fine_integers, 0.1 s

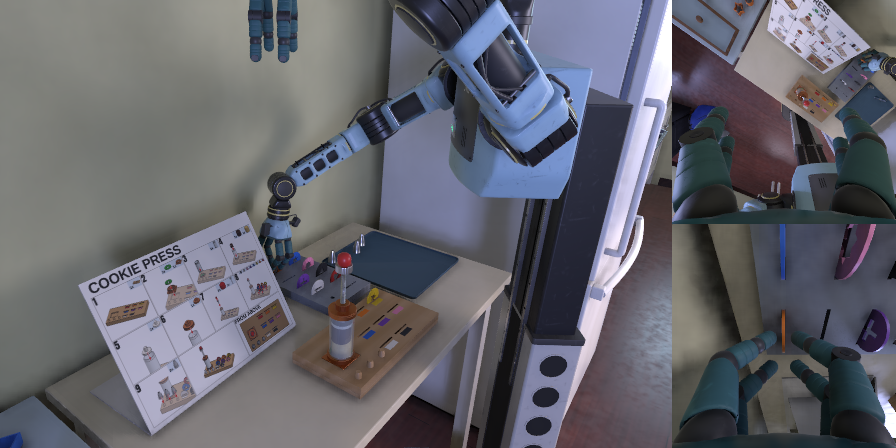R 530 -264 57, 12 17 -98, -81 58 0, 14, tips 19 -15 131, 19 15 131, -19 15 131, -19 -15 131. L 449 194 669, 0 0 -100, 0 -100 0, 112, tips 19 66 131, 19 -66 131, -19 -66 131, -19 66 131. Base. Camera 350 978 745, 1 -91 -41, -100 -2 2
53016,-26409,5749,-13486,26282,1374,1396,1877,-1515,13131,1857,1501,13128,-1857,1474,13127,-1857,-1484,13106,44897,19365,66887,31412,19,-32,11170,1856,6611,13104,1857,-6608,13104,-1857,-6607,13104,-1857,6615,13101,0,0,0

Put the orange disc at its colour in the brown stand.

53008,-26400,5778,-13527,26267,1386,1239,1876,-1213,13132,1857,1252,13131,-1857,1241,13132,-1857,-1229,13108,44918,19341,66883,31399,19,-17,11170,1856,6611,13104,1857,-6608,13104,-1857,-6607,13104,-1857,6615,13101,10,3,4
